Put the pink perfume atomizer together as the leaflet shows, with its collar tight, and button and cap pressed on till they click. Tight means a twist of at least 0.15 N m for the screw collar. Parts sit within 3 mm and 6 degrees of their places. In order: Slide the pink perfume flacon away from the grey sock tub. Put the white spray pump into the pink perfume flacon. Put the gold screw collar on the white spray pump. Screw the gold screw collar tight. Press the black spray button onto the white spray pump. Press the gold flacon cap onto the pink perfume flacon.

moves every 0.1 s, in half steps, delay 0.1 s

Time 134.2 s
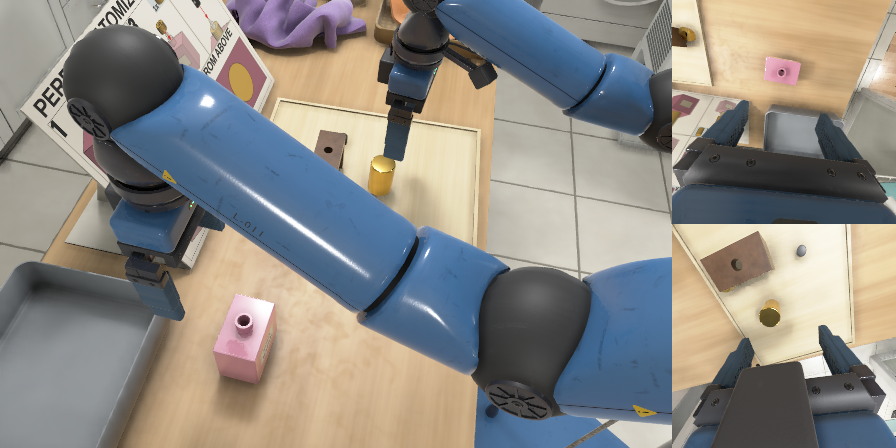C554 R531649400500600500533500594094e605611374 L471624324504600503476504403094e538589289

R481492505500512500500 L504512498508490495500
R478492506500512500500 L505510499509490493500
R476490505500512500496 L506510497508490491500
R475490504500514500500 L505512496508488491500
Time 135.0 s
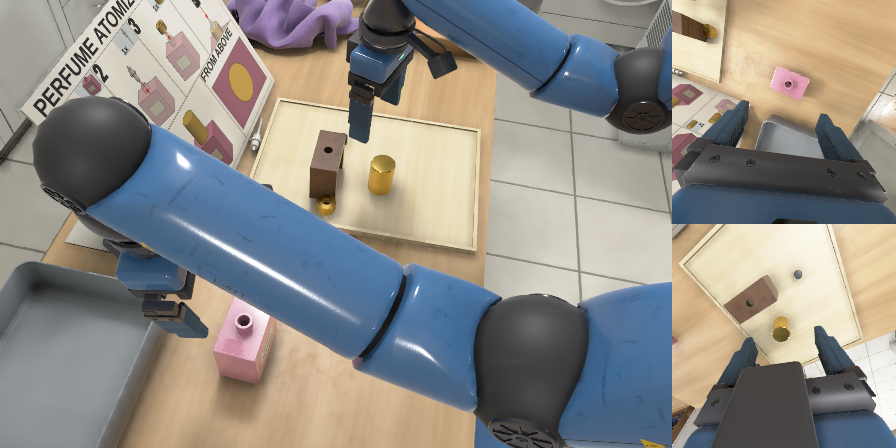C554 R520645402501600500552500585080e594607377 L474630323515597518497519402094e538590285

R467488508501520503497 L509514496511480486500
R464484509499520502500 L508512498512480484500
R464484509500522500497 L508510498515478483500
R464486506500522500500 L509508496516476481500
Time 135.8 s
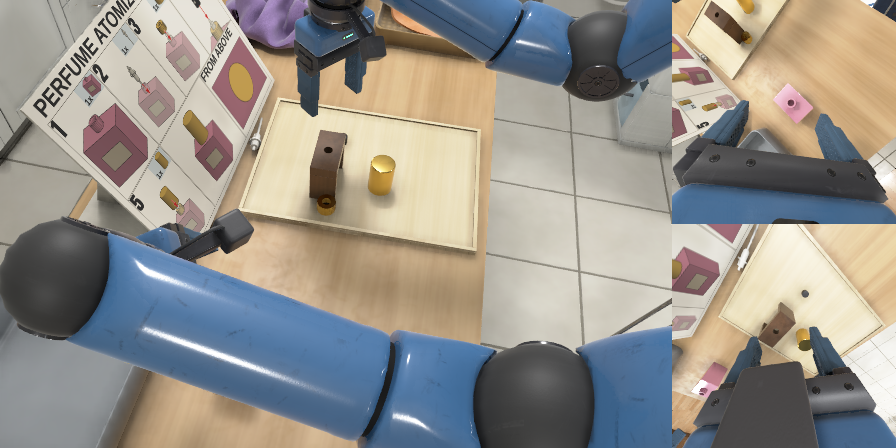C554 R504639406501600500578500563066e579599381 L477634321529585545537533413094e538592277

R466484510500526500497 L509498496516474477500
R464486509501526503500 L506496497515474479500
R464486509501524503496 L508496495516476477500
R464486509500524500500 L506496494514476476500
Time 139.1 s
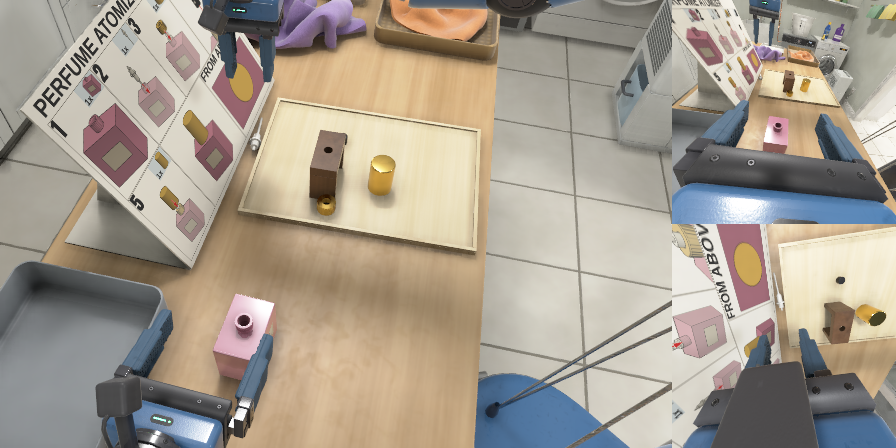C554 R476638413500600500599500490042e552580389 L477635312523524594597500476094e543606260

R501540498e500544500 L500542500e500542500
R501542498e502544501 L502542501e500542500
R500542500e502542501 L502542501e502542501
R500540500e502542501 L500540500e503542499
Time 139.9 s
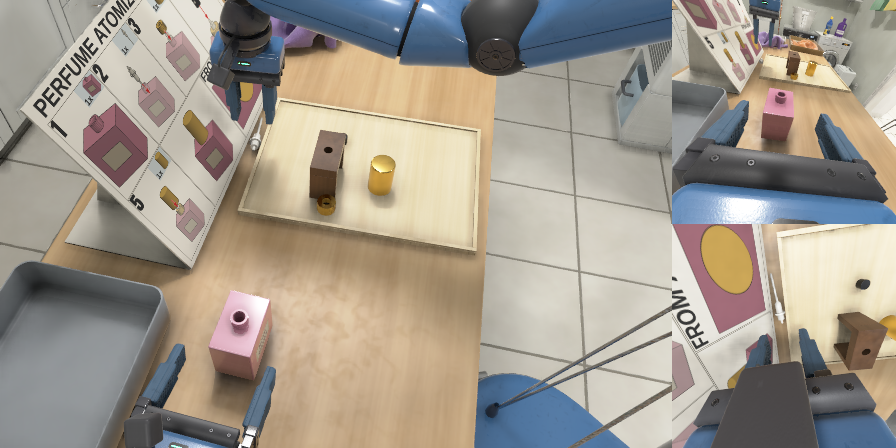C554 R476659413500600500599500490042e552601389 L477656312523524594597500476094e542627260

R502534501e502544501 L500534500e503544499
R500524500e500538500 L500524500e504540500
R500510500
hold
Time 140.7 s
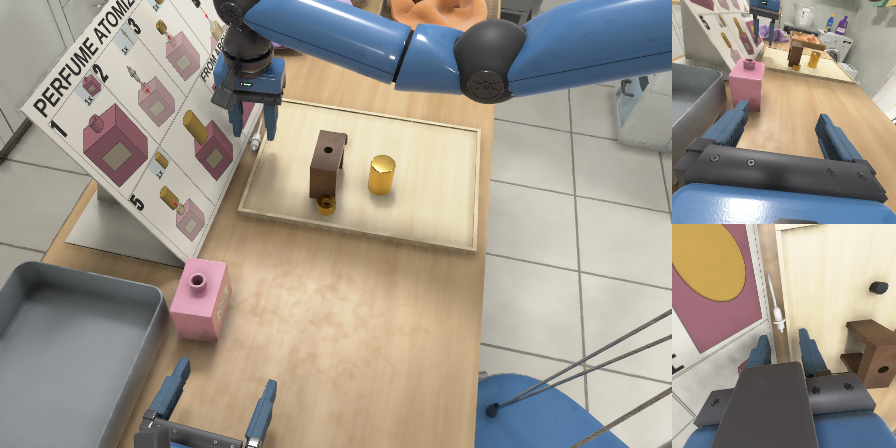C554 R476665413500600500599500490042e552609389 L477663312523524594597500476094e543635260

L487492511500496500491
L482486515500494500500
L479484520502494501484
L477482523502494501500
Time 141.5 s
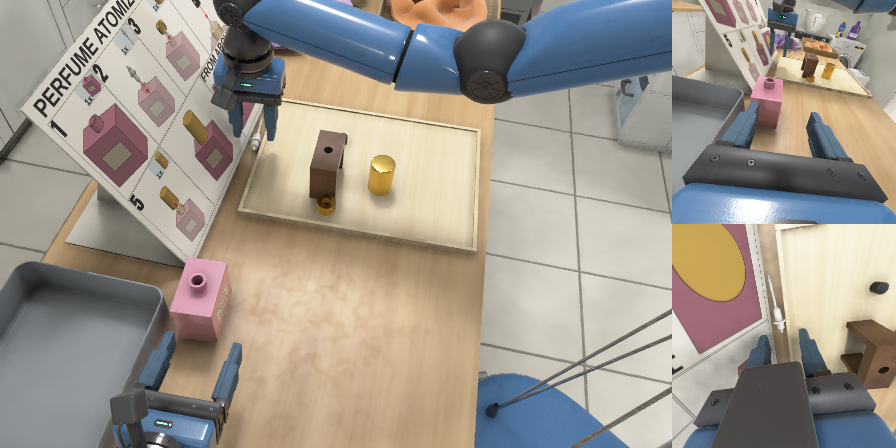C554 R476665413500600500599500490042e552609389 L469657321515524596599500485061e539632264

L481486544500496500494
L485492545
L493498543500498500496
L497498540
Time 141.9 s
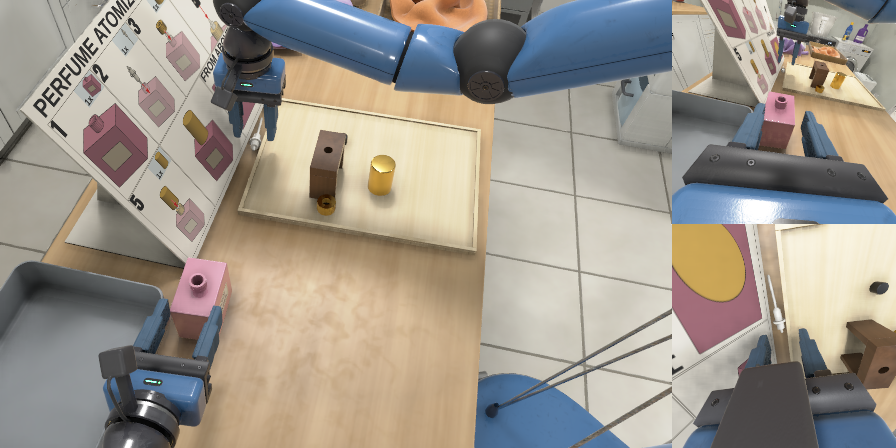C554 R476665413500600500599500490042e552609389 L465655329512524596599500487052e537630267

L499500537500500500497
L502500532
L504502528500500500497
L506502525
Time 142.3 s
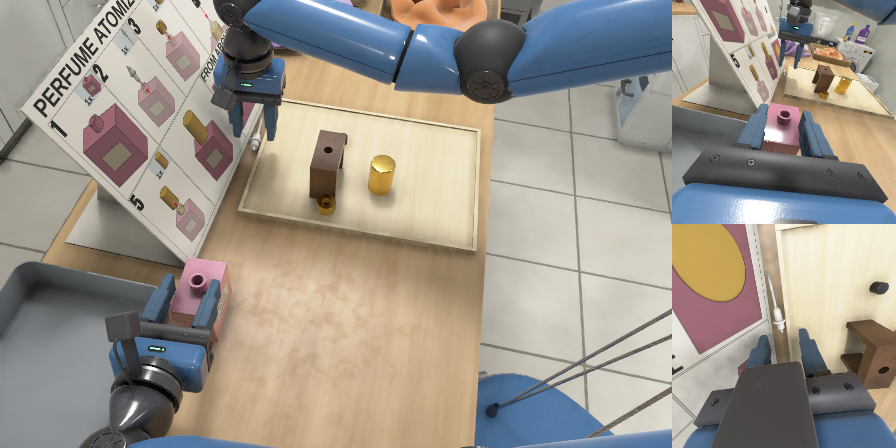C554 R476666413500600500599500490042e552609389 L465655339512524596599500487042e536629271

L505502519
L505502512
hold
hold
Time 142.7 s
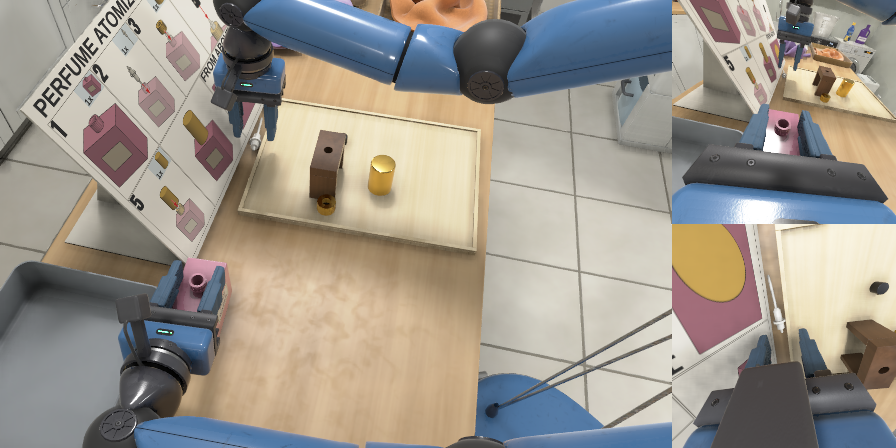C554 R476666413500600500599500490042e552609389 L466655342512524596599500487042e537630273

hold
L501500498499500502494
hold
hold
hold
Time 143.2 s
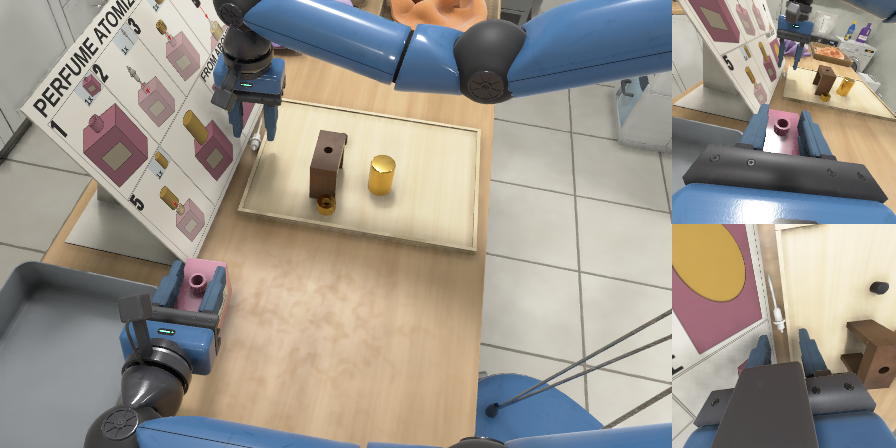C554 R476666413500600500599500490042e552609389 L466655342512524596599500487042e537630273

L500498500502500501494
L500498500502500501494
L500500500500500500494
L500500500500500500494
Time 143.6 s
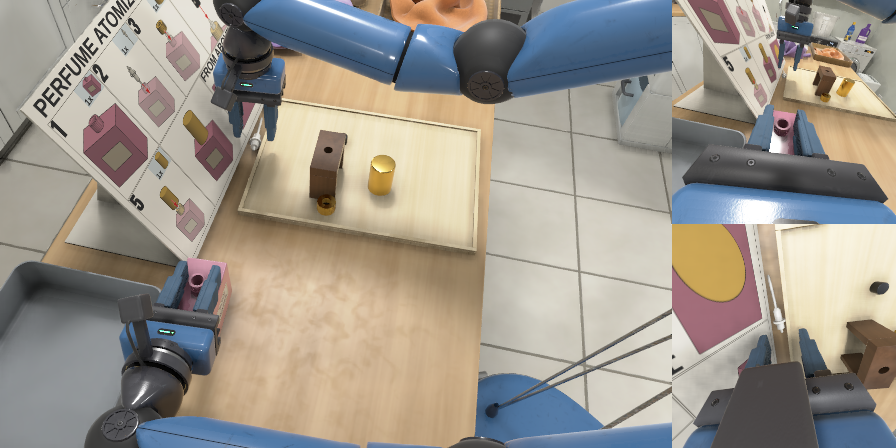C554 R476666413500600500599500490042e552609389 L466655342512524596599501487028e537630273

L500500500500500500494
L500500500500500500494
L500500500500500500494
hold
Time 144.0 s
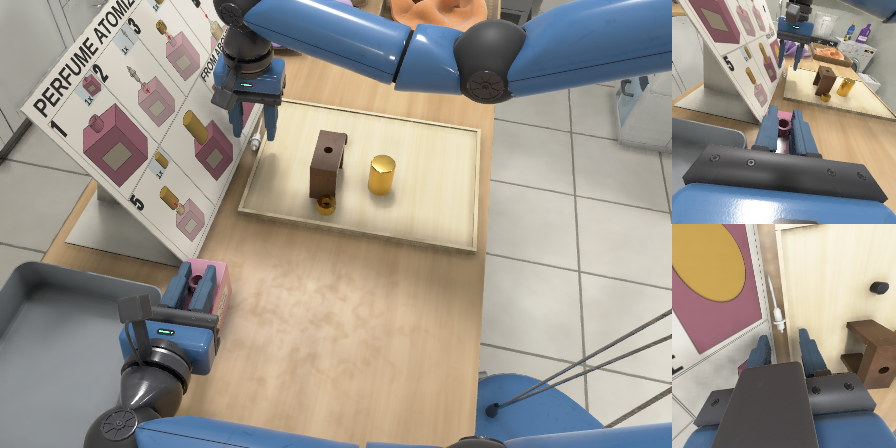C554 R476665413500600500599500490042e552609389 L466655342512524596599501487020e537630273

hold
L500500500500500500494
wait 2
L503498499
L504496498
L505492496
L508488495
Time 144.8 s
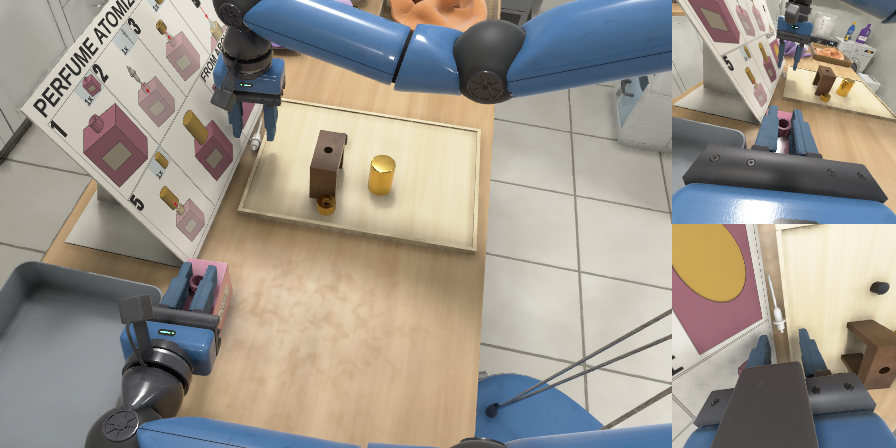C554 R476666414500600500599500490042e552609389 L466655342512524596599500488020e538630272

L510486494
L513488494
L518490490
L522494487
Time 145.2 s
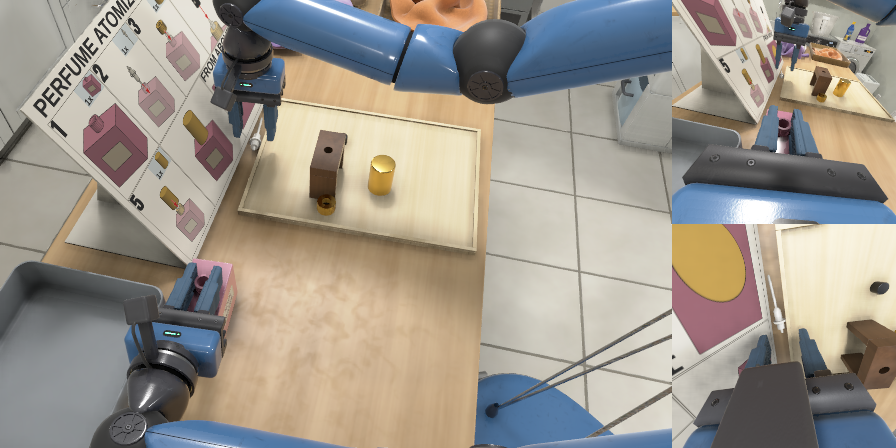C554 R476666413500600500599500490042e552609389 L468653340512524596599501487020e540632272

L526498483500502500500
L530498481501506498500
L532496477501508498500
L533494475500508500500
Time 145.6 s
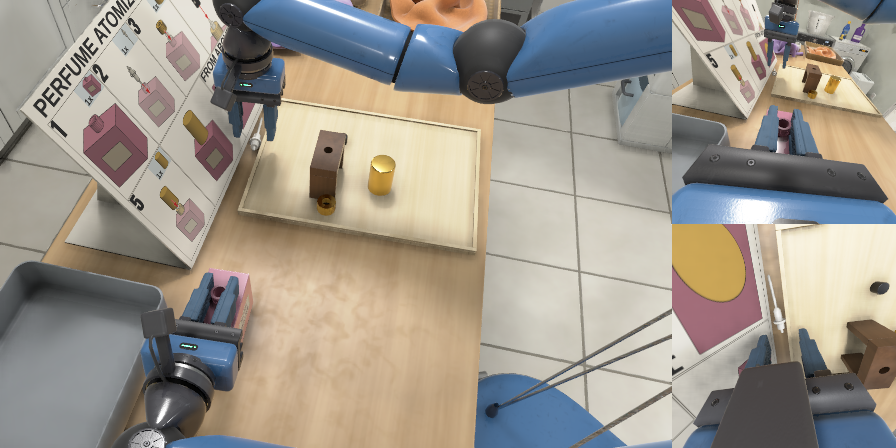C554 R476666413500600500599500490042e552609389 L474653337515524596599500485020e545636270

L537496477500508500500
L539496481502508501500
L539496481502508501500
L536496479500506500500
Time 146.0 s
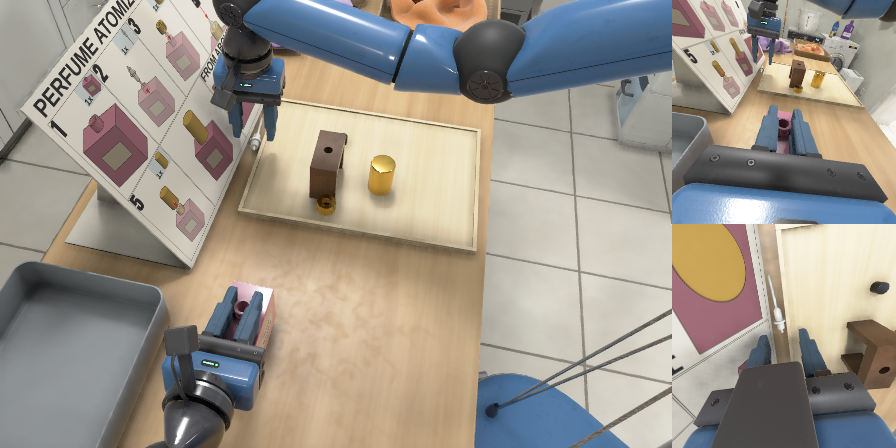C554 R476666413500600500599500490042e552609389 L482653332520524595598500479020e550639268

L529498482
L524498486
L519502488
L514504492
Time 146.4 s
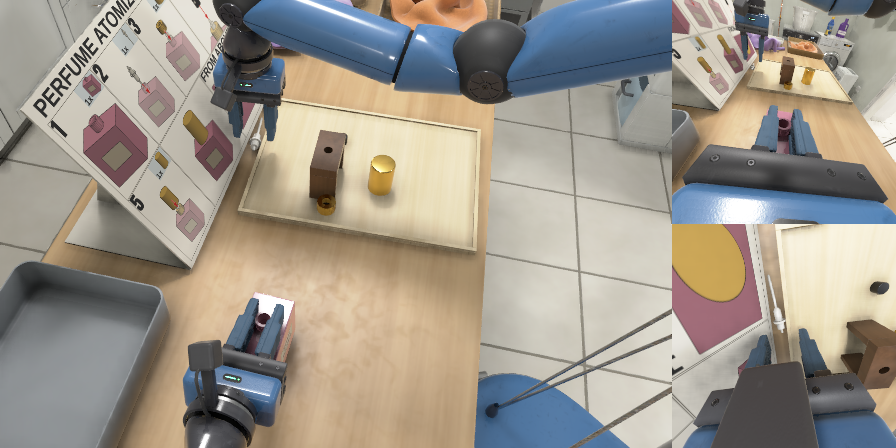C554 R476666413500600500599500490042e552609389 L488653328522524594597500477020e555642266

L510506494
L508506495500502500500
L506504494
L505502496
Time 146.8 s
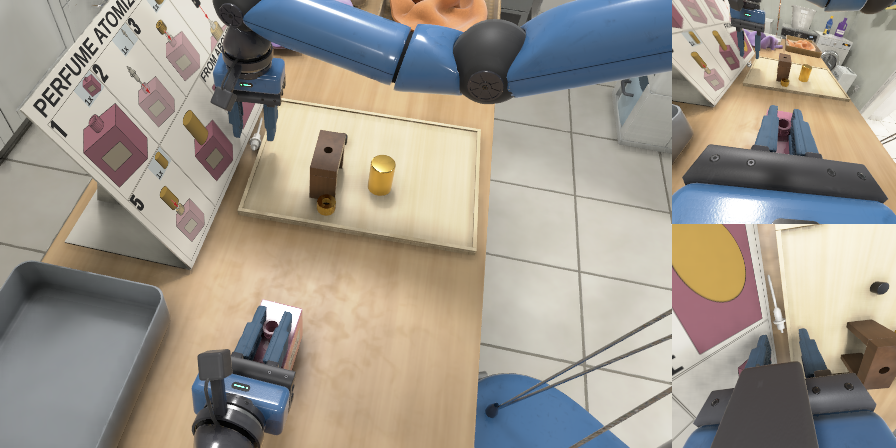C554 R476666413500600500599500490042e552609389 L490655327523524594597500477020e557643266

hold
hold
L500498500
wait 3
L503502499502500501540
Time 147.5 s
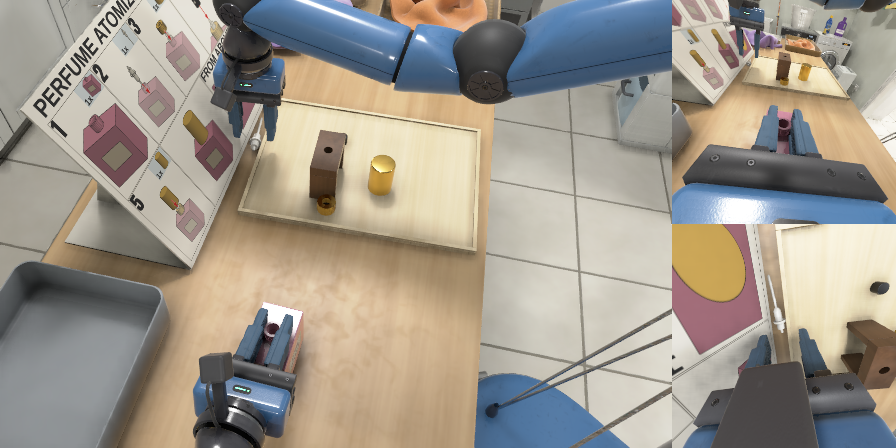C554 R476666413500600500599500490042e552609389 L490655326523524594597500477020e557643265

L503502499502500501540
L502502501501500498540
L502502501498500499540
L502502501498500499540
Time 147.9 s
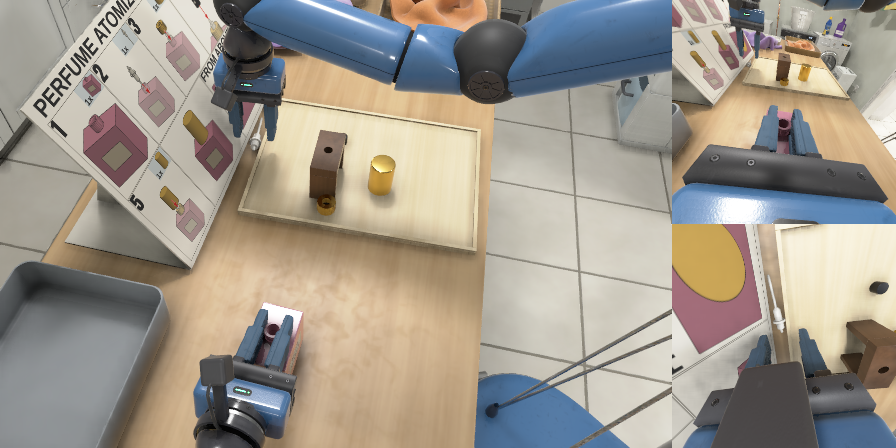C554 R476665413500600500599500490042e552609389 L490655326523524594597500477024e557643265

L502500501500500500540
L500500500500500500538
L500500500
hold
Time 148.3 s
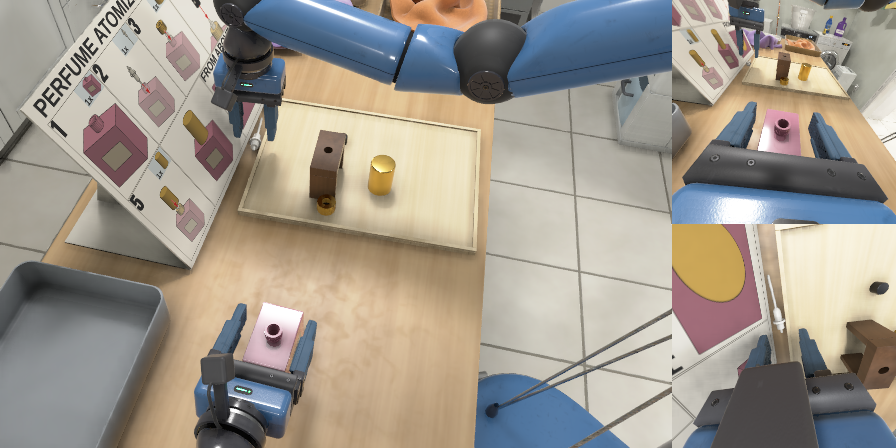C554 R476666413500600500599500490042e552609389 L490655326523524594597500476081e557643265

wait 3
R500498500
Re500508500 L500498500e500508500
Re500518500 Le500518500
R501498498e500526500 Le500526500
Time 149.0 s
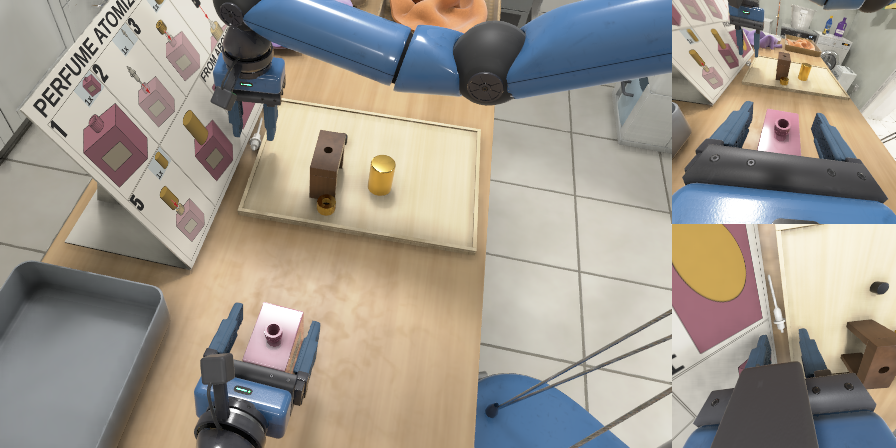C554 R476666413500600500599500490042e552611389 L491655326523524594597500477083e557645265

Re500528500 Le498530499
Re497530501 Le497532501
Re496530502 Le497534501
Re496530502 Le496534500
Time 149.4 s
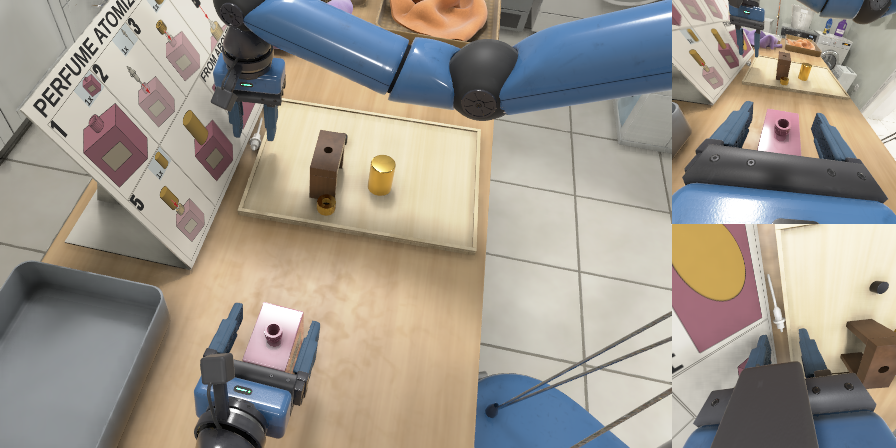C554 R476665413500600500599500490042e552617389 L491655326523524594597500477083e557652266

R500500500e496526502 Le496530500
Re496520502 L500500500e496524500
R500500500e497516501 Le497518501
Re499510502
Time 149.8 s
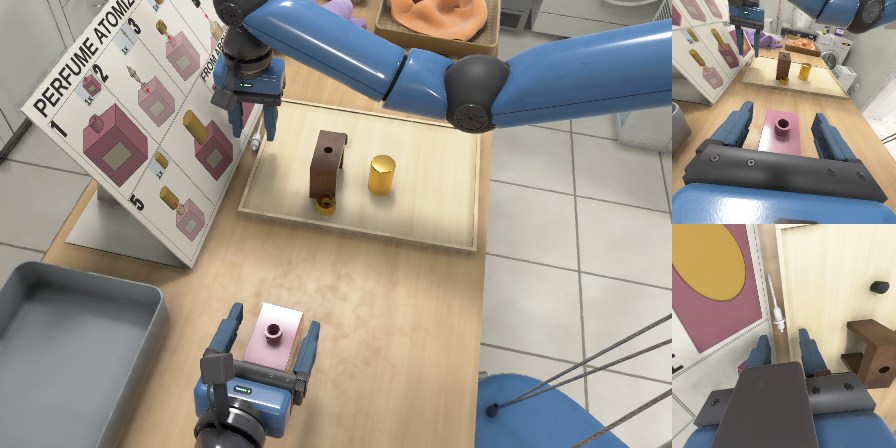C554 R476666413500600500599500490042e551622390 L490655326523524594597500477083e556658266

hold
hold
R500502500500500500497
R500506500499500497492
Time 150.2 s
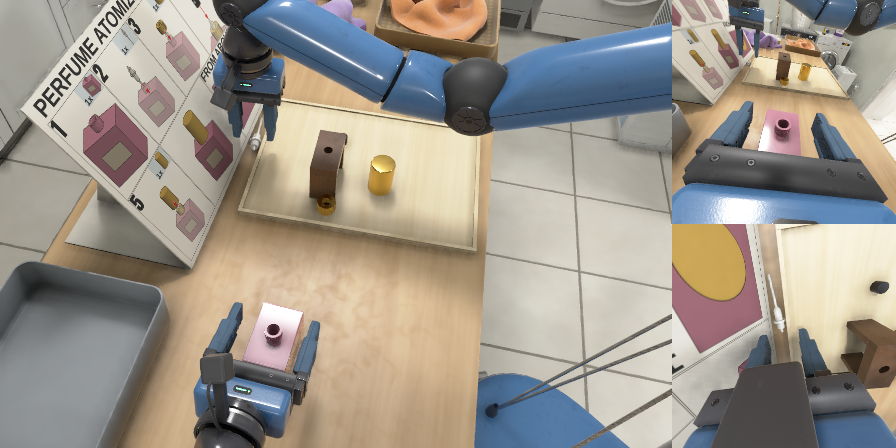C554 R476665413500600500599500490042e551623390 L490655326523524594597500477083e555658266

R501510498499500495500
R501512498499498495484
R501514498500498493500
R500516500500498493494
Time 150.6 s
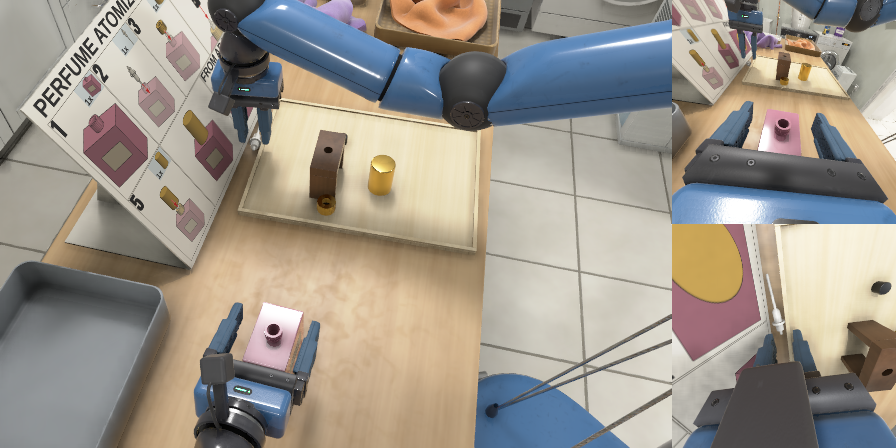C554 R476668413505600499599495491026e549619390 L490655326523524594597500476083e555658266

R500516500500498493500
R500512500500498496497
R500508500500500496500
R501506498
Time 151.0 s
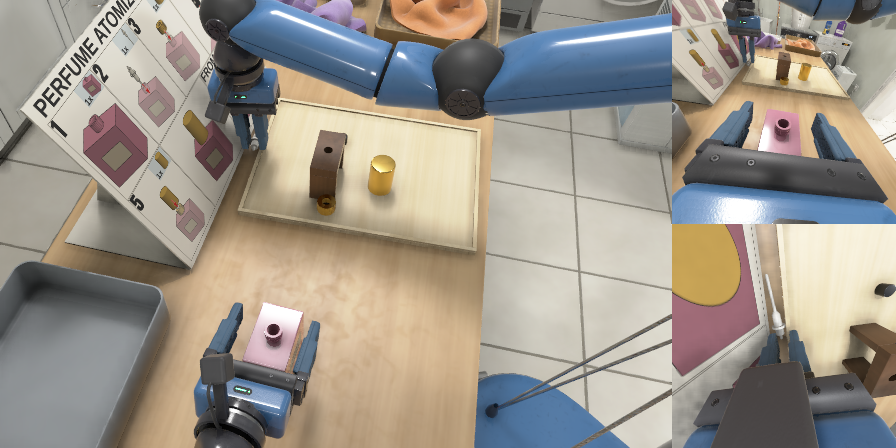C554 R476671413509600499599491492017e547616390 L490655326523524594597500477083e555658266

hold
R500502500
hold
hold
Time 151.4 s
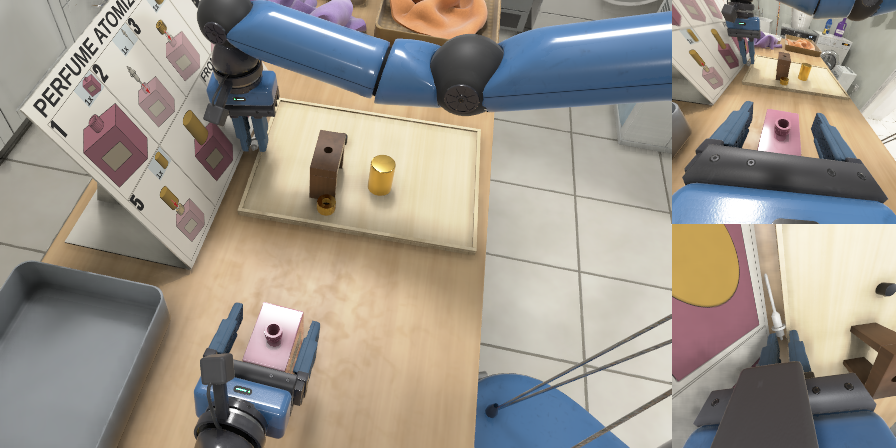C554 R476672413510600499599490491017e547615390 L490655326523524594597500476083e555658266

hold
R500500500
R497500501
R496502500
R497504498
R498504499
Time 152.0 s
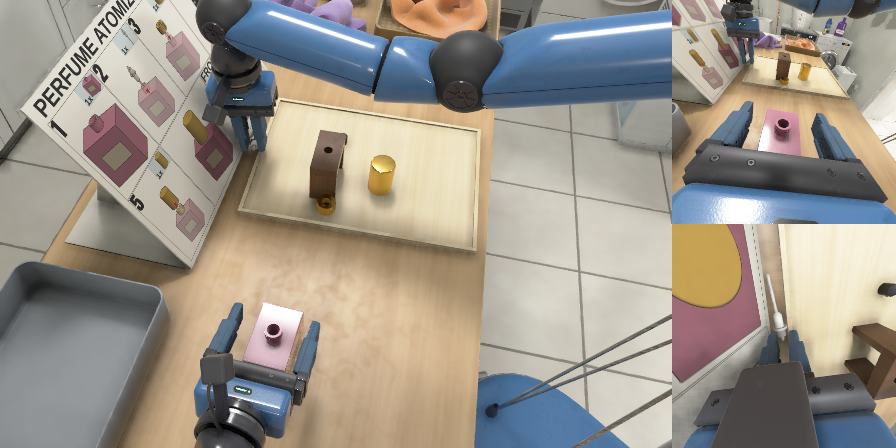C554 R475672413510600499599490491017e546613390 L490655326523524594597500476083e555658266

R500504500
R499504502
hold
R500502500
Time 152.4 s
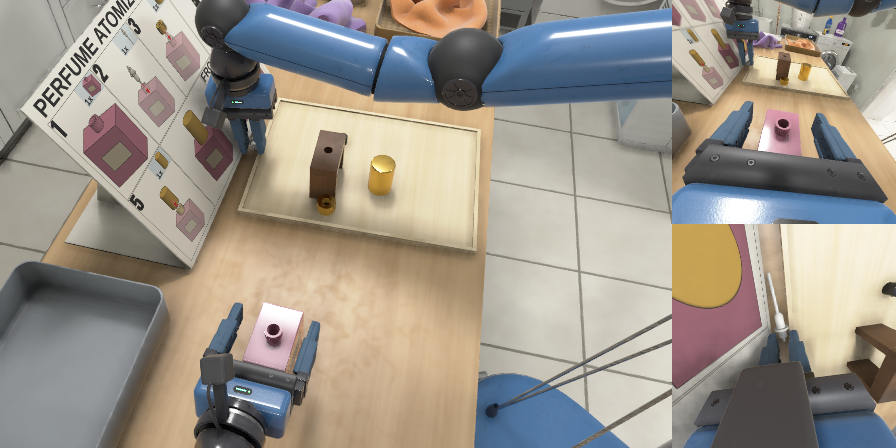C554 R475673413510600499599490491017e546612390 L490655326523524594597500476083e555658266

R500500500
hold
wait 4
R501500498500498500497
R503500499
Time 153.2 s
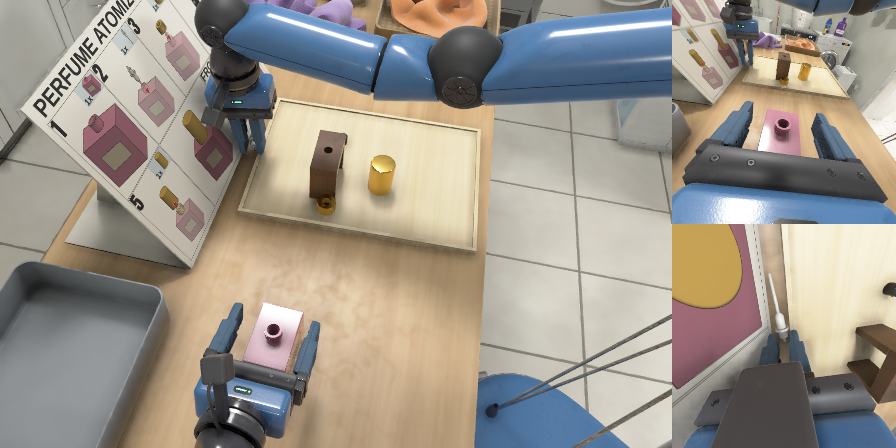C554 R475673413510600499599490492017e545612390 L491655326523524594597500476083e555658266

R503500499
hold
hold
R500500500
hold
R500500500
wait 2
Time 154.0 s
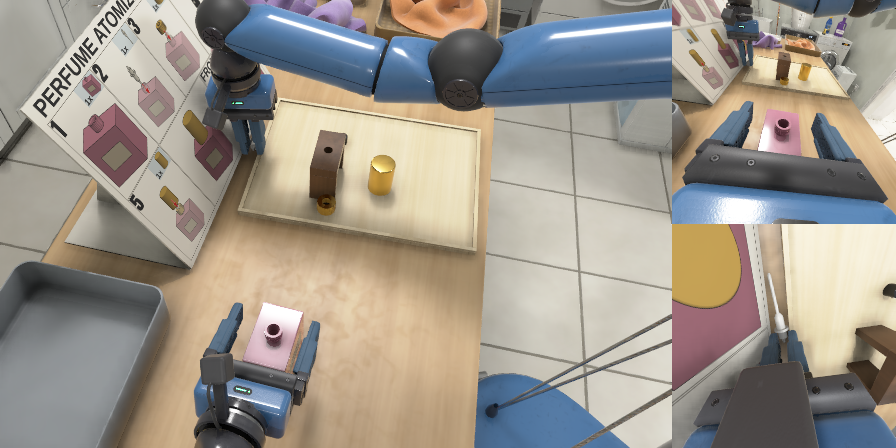C554 R475674413510600499599490492014e546613390 L490655326523524594597500476083e555658266

R500500500
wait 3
R501502498
R500502500
hold
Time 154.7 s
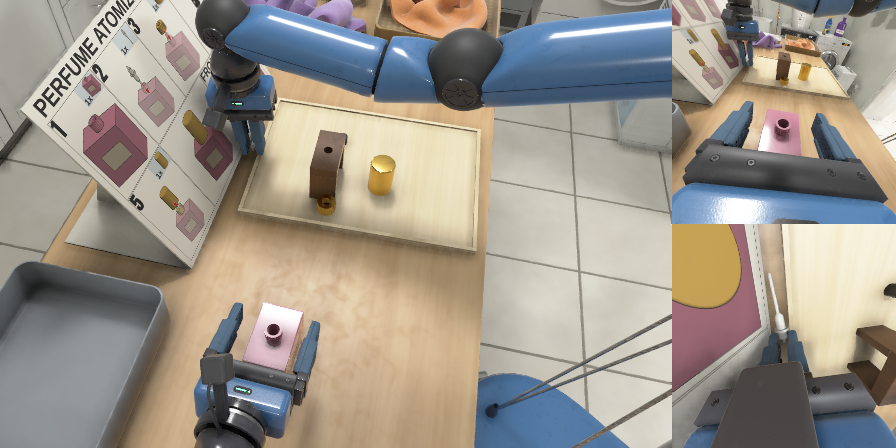C554 R475674413510600499599490492014e546613390 L490655326523524594597500476083e555658266

hold
R502502501
hold
hold
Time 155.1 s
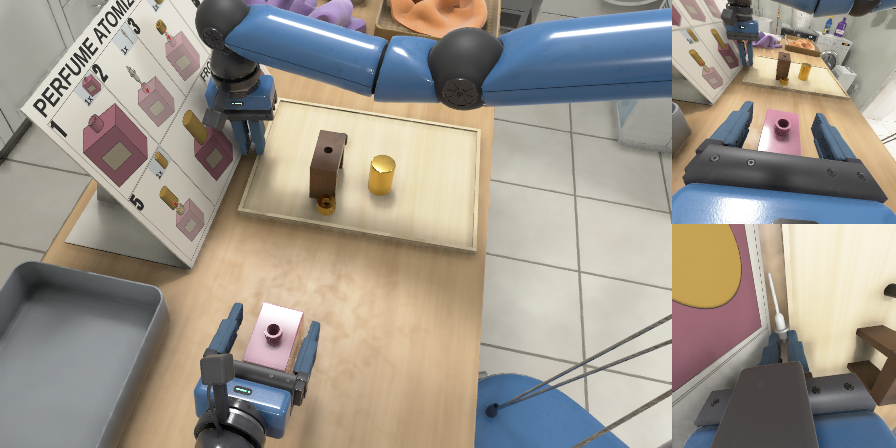C554 R475674413510600499599490492014e546613390 L491655326523524594597500477083e555658266

R502504501
hold
R500500500
R502500501
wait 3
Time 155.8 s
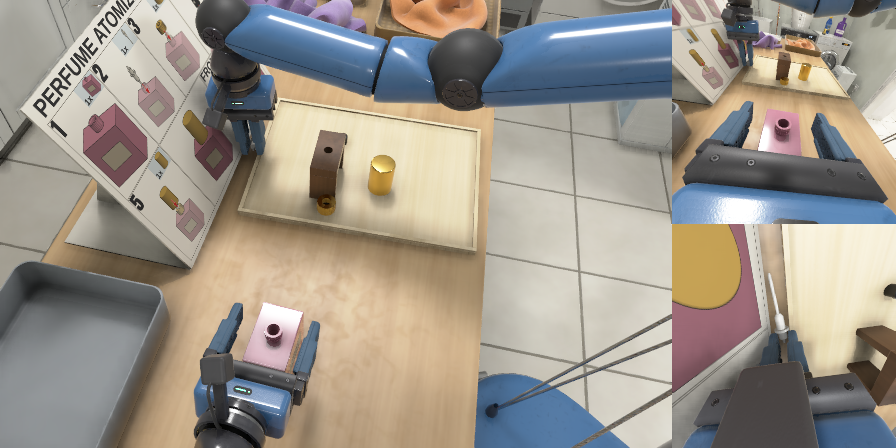C554 R475674413510600499599490492014e546613390 L490655326523524594597500476083e555658266

hold
R500500500500500500497
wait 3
R502500501500500500497
hold
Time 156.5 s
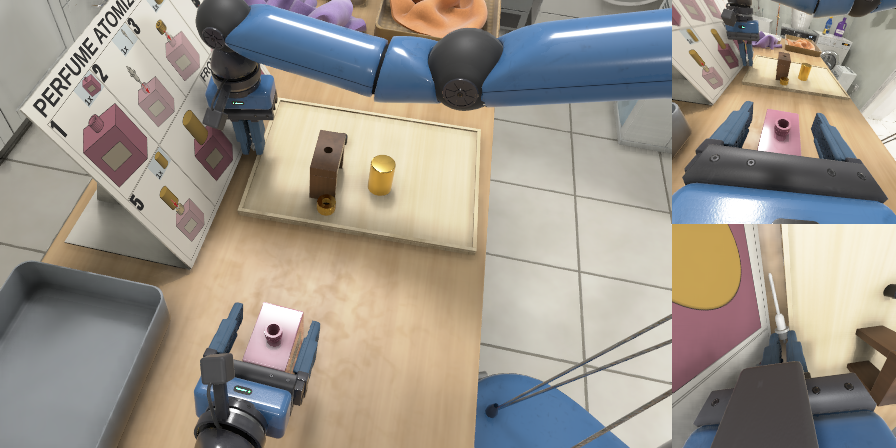C554 R475674413510600499599490492012e546613390 L490655326523524594597500476083e555658266

hold
R502500501500500500496
R500500500500500500508
hold
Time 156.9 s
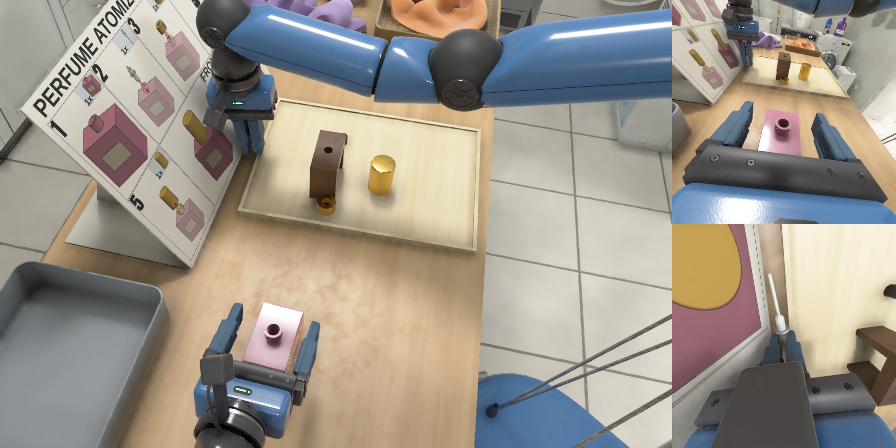C554 R475674413510600499599490492010e546613390 L490655326523524594597500477083e555658266

hold
hold
hold
hold
R503496499
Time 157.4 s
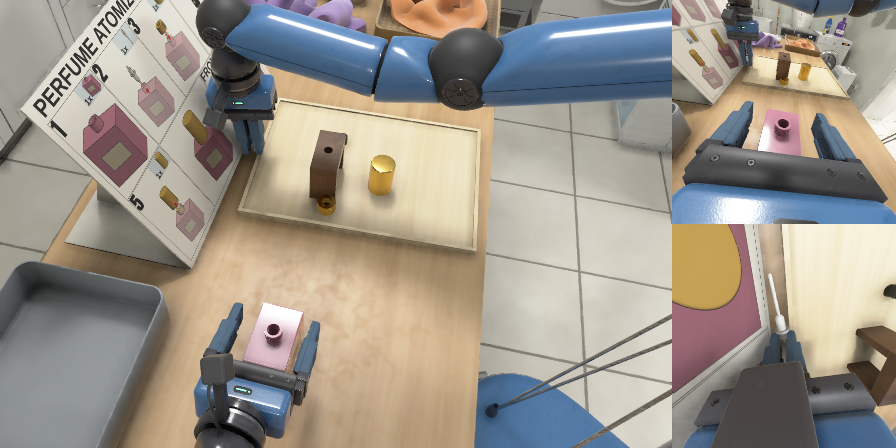C554 R475674413510600499599490492011e546613390 L490655326523524594597500476083e555658266

R501492498
R501488498
R501484498
R503482499
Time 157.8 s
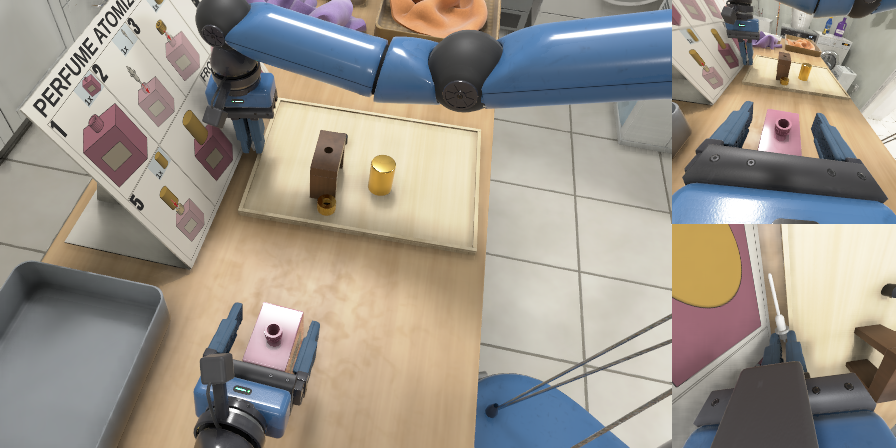C554 R475672413510600499599490492011e546613390 L490655326523524594597500476083e555658266

R504480500
R509482501501502503500
R516484500500502504500
R524488498501500505500
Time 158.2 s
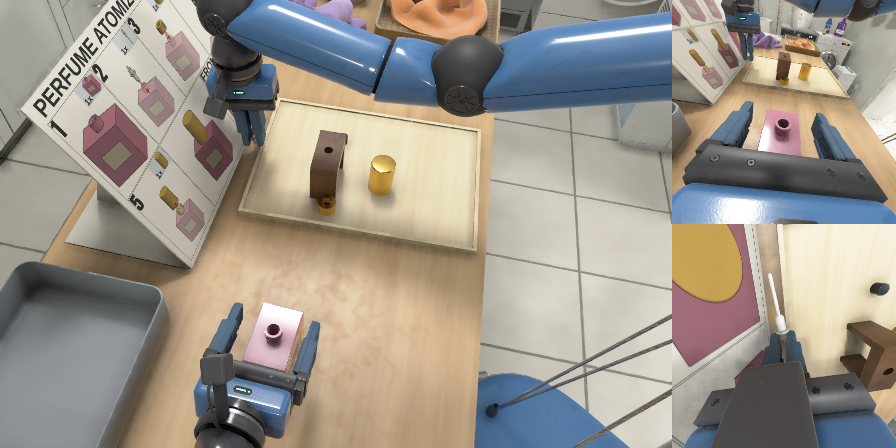C554 R476669413509600499599491492011e547616390 L490655326523524594597500476083e555658266

R529492498500500507500
R527496497500500507500
R523498497500500507500
R518500497
